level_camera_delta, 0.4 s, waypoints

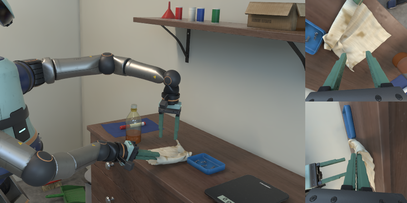R 28 537 1161, 82 28 50, -38 92 9, 2. L 77 501 1276, -1 100 4, -97 -2 26, 48. Camera 581, 1 28 96, 100 -3 0

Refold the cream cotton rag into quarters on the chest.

R500500500500500500498 L489515509511471500514
